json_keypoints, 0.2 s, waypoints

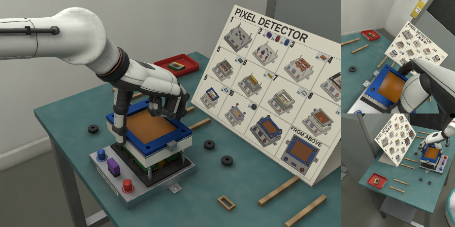R 519 -68 116, 0 0 -100, 97 -24 0, 114, tips 22 -5 177, 33 131 178, 9 131 178, -14 61 79, -31 59 72. Base. Camera 68 -517 611, 61 52 -59, 64 -77 -2
{"arm": {"points": [519.6, -68.1, 236.5, 454.2, -51.9, 116.6, 584.5, -84.6, 116.4], "thumb": [21.6, -4.8, 176.9], "index": [33.4, 130.8, 178.1], "middle": [9.2, 130.9, 177.8], "ring": [-14.4, 60.9, 79.5], "little": [-31.0, 59.2, 72.0]}, "base": [0.0, 0.0, 0.000]}

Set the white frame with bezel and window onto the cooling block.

{"arm": {"points": [520.2, -67.9, 236.0, 461.9, -53.4, 116.1, 577.8, -82.5, 115.8], "thumb": [21.9, 17.7, 179.0], "index": [32.7, 119.3, 178.8], "middle": [9.1, 119.3, 176.9], "ring": [-15.0, 60.8, 79.8], "little": [-30.4, 59.1, 72.0]}, "base": [0.1, 0.0, 0.001]}
